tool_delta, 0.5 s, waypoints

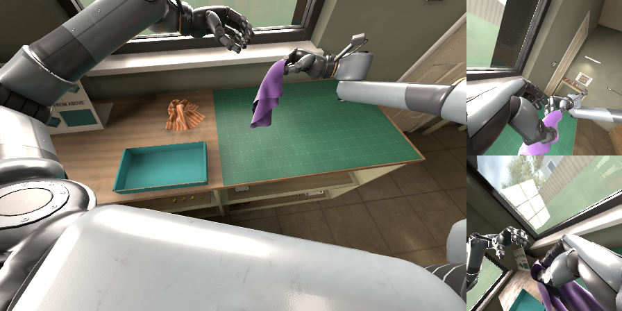R 143 287 474, -89 18 -42, -42 -1 91, 0, tips 16 38 124, 24 49 125, 6 49 126, -13 48 121. L 24 209 476, 79 43 -44, -51 6 -86, 47, tips 16 -15 124, 26 -79 125, 6 -78 125, -15 -78 121. Base. Head 10 60. Camera 1416, 0 87 50, 100 0 0

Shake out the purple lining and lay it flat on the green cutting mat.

R521490492491493501500t502517494i499491496m500493497r499501500 L466518491507507494501t500500499i500500500m500500499r500500500 B500500500 E499500
